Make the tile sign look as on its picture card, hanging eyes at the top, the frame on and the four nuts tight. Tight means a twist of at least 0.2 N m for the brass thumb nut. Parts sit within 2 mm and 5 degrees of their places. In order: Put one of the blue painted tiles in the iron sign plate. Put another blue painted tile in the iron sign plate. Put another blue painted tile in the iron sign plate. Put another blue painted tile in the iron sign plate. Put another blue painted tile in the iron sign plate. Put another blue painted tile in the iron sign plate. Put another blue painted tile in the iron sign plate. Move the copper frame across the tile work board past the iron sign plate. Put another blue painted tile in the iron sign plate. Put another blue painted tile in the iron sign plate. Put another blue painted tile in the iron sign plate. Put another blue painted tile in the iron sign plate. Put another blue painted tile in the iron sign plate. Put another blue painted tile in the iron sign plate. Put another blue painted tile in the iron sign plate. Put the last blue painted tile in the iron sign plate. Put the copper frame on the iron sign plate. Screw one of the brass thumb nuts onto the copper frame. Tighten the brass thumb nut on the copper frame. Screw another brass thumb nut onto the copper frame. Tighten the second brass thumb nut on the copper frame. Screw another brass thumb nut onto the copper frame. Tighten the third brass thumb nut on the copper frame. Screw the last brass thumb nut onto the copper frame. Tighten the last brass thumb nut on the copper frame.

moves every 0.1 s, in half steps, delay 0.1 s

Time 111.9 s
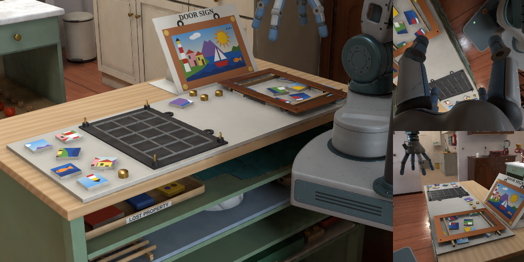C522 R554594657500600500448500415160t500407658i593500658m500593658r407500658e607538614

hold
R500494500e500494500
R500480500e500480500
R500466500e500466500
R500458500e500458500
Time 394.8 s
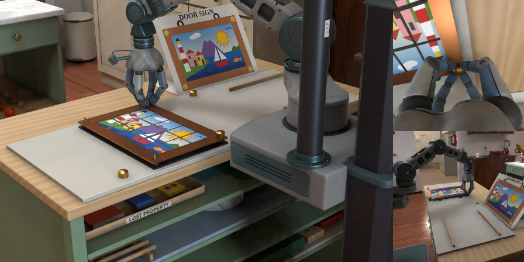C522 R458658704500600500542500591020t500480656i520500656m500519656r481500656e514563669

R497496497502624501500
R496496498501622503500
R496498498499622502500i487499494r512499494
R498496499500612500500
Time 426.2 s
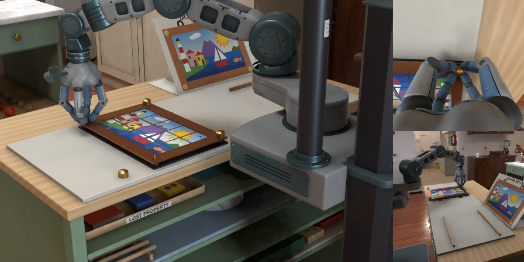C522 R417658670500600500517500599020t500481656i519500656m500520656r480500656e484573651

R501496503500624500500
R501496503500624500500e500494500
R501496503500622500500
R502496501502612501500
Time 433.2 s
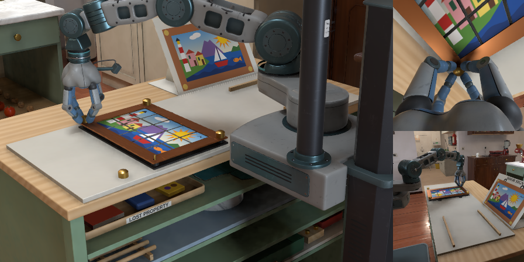C522 R417658670500600500426500433020t500481656i519500656m500519656r481500656e485577652

R499496502500626500500e502498501
R499496502500624500500
R499496502500624500500
R499496502502624501500
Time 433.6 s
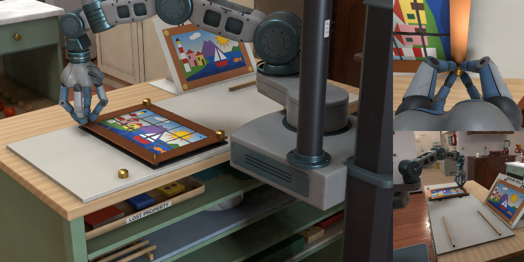C522 R417658670501600500401501517020t500480656i519500656m500519656r481500656e485576652

R499496502502624501500
R499496502499624502500e499492502
R499496502499624502500
R499496502500624500500e500498500
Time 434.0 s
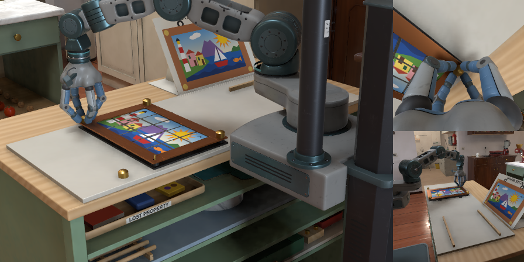C522 R417658670500600500452500588020t500480656i519500656m500519656r480500656e484574651

R499496502500626500500
R499496502500624500500
R499496502500624500500
R499496502502624501500e499492497
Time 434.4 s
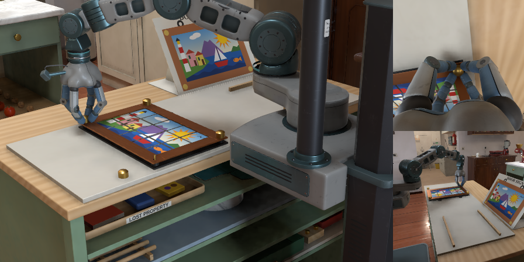C522 R417658670500600500539500592020t500480656i519500656m500519656r480500656e483573651

R499496502502624501500
R499496502500622500500
R499496502500612500500
R500496500502572501500
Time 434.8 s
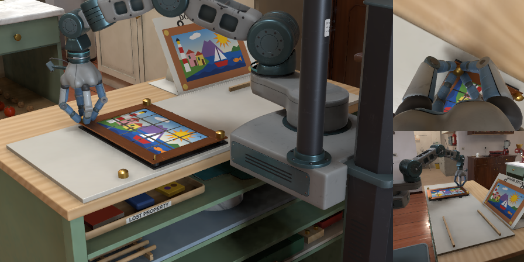C522 R417658670501600500596500528020t500480656i519500656m500519656r480500656e483571650

hold
hold
R499496502500500500500
hold
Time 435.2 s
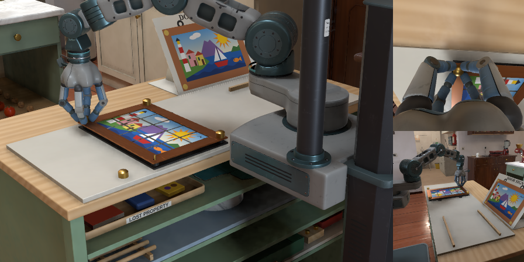C522 R417658670500600500600500497020t500480656i519500656m500519656r480500656e482570650

hold
Rt500503499i494500497m500494497r506500497
R499496502499494502500t500499500i501500500m500499500r499500500
R500496500499464502500t500498500i502500500m500502500r498500500
R500496500500428500500t500497500i503500500m500502500r498500500e506510502
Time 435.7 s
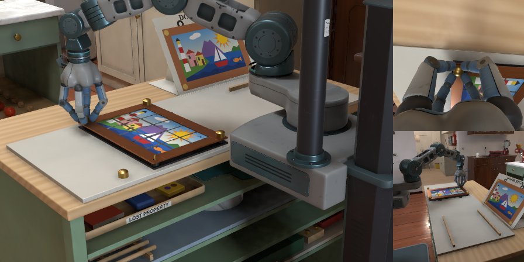C522 R417658670500600500600500501022t500479656i520500656m500520657r479500656e483570650

R500498500500400500500i502500500
R500502500500384500500t500499500
R501502498500378500500
R501500498500376500500
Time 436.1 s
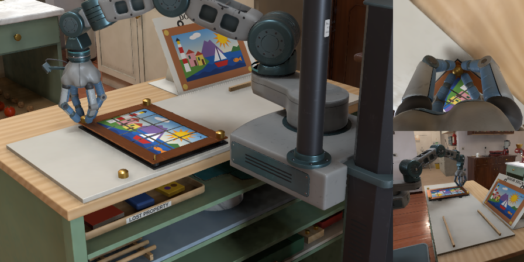C522 R417657670500600500573500568026t500477656i522500656m500522656r477500657e483572651

R502500501500376500500e505512504
R502500501500376500500m500501500
R500500500500376500500t500499501i502500501m500503501r498500501
R498500499500376500500t500498501i503500501
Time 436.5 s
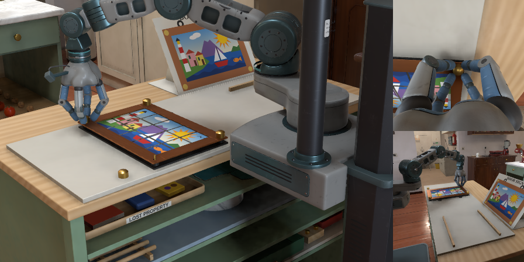C522 R417657671500600500493500600026t500477656i522500656m500522657r477500656e484573651

R500500500500376500500e501510503
R502500501500378500500t500498500m500502500r498500500
R502500501500390500500t500498501i502500501
R500500500500408500500
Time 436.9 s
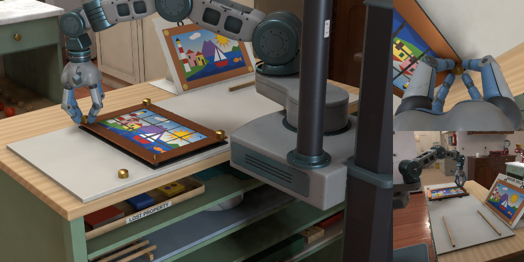C522 R417657671500600500418500558031t500475657i525500657m500525657r475500657e485575652

R498500499500444500500
R500500500500478500500
hold
hold
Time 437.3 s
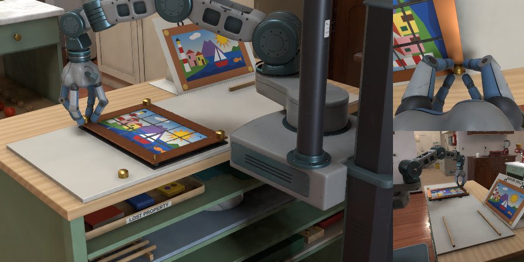C522 R417657671500600500404500526033t500474658i526500658m500526657r474500657e485575652

Rt500505500i495500500m500496501r504500501
hold
Rt500506500i495500500m500495500r504500500
R498500499500508500500t500506500i495500500m500494500r506500500
R500500500500542500500t500503499i496500498m500495498r504500498e502504501
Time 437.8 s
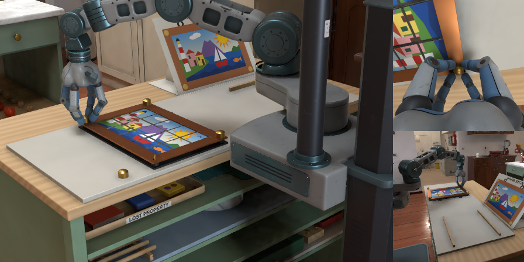C522 R417657671500600500404500527025t500478658i522500658m500522658r477500658e485575652

R500500500500582500500t500508495i487500493m500488494r512500494
R500500500500608500500t500512493i480500489m500481490r518500490
R499500502500618500500t500512493i480500489m500481489
R499498502500624500500t500515492i476500486m500477486r522500487e500496500
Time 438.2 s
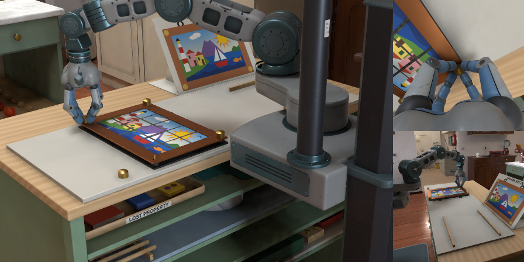C522 R417658670500600500428500570019t500481657i520500657m500519657r481500656e484575651

R499496502500626500500t500516491i475500485m500476485r523500486
R499496502500624500500r524500486
R500498500500624500500
R498496499502618501500e497496497
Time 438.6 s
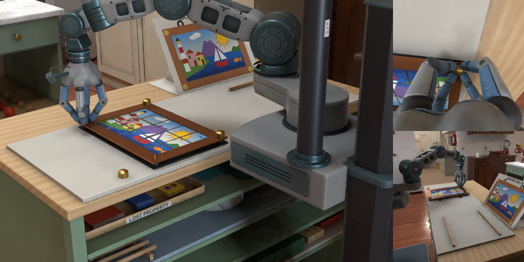C522 R417658670500600499508501600018t500481656i519500656m500518656r481500656e484573651

R498496499502604501500
R498498499500566500500
R497498501500528500500
hold
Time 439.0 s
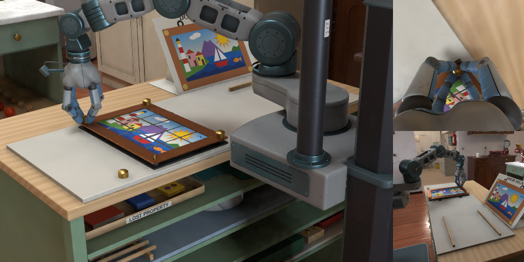C522 R417658670500600500570500572018t500481656i518500656m500518656r481500656e483572651

hold
R499496502499518502500
R499496502499534502500
R499496502502542501500
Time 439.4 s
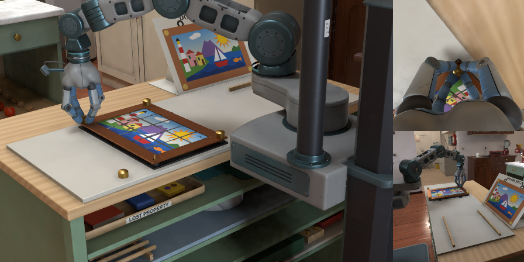C522 R417658670500600500573500568018t500481656i518500656m500518656r481500656e483572651

R500496500502542501500
R498498499500542500500i478499487m500478487r526499485
R498498499500542500500
R500498500500542500500
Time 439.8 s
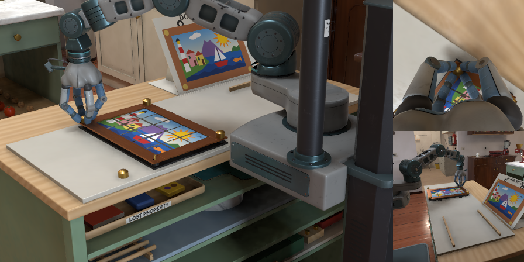C522 R417658670500600500589500545018t500481656i518500656m500518656r481500657e483571651

R498496499500540500500
R499496502500526500500
R500498500502512501500
R498498499
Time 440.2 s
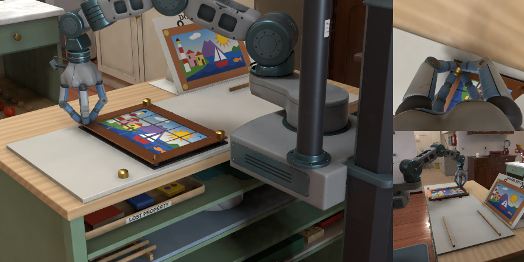C522 R417658670501600499597500523018t500481656i518500656m500518656r480500657e483571650

Ri477499487m499477486r526499484
Ri477499487r526499484
Rt500508496i488499494m500488494r514499493
Rt500499500i501500500m500500501r501500500
Rt500498500i502500500m500502500r498500500
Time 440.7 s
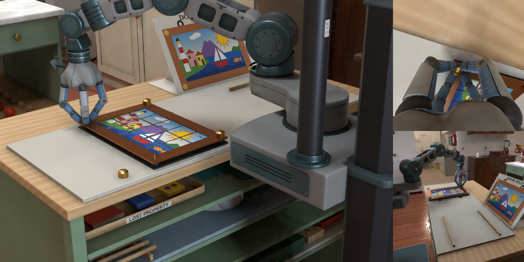C522 R417658670500600500598500521019t500480656i518500656m500518656r480500657e483570650

Rt500496500i504500500m500504500r496500500
Rt500492500i509500500m500509499r492500499
Rt500492501i510500501m500510500r491500500
Rr494500500
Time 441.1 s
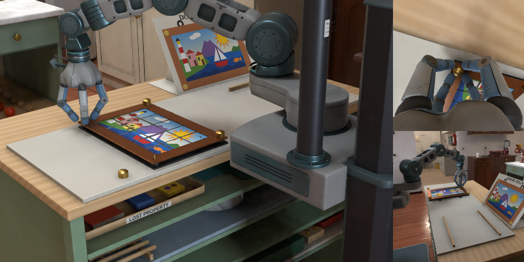C522 R417657670500600500598500521032t500474656i524500656m500525656r474500657e483570650

Rm500504501
R502494501
R502482501
R502470496500496500500
